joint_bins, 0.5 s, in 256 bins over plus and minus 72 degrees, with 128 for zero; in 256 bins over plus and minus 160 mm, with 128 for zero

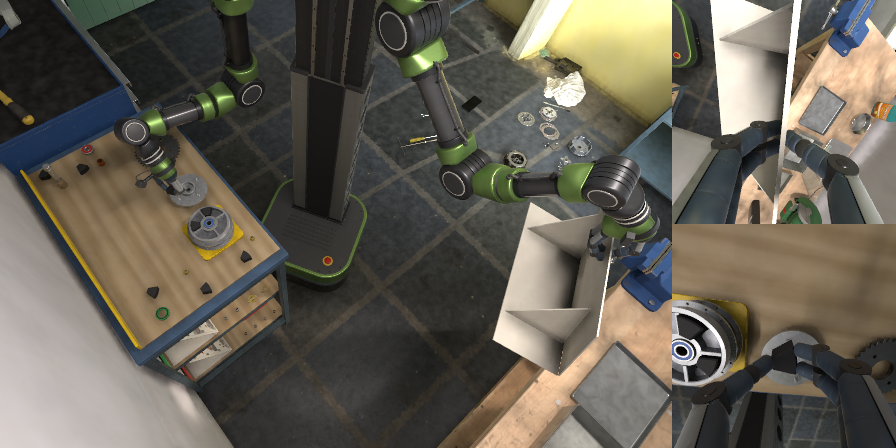R joints 32 -7 109 39 -109 86, 384 -335 984, -2 -3 -100, -28 -96 4, 21, tips 0 -19 145, 12 19 147, -12 19 146. L joints 60 41 103 -20 -93 -165, 341 781 1344, 2 23 -97, 7 97 23, 0, tips 0 6 145, 12 -8 146, -12 -8 146. Torso joints 810. Base. Camera 904 297 2176, -44 -9 -89, -33 94 7

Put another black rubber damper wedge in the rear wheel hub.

103 130 124 128 138 137 13 128 128 128 128 128 128 128 128 128 128 128 128 128 128 128 0 128 128 128 128 128 128 128 128 128 128 128 128 128
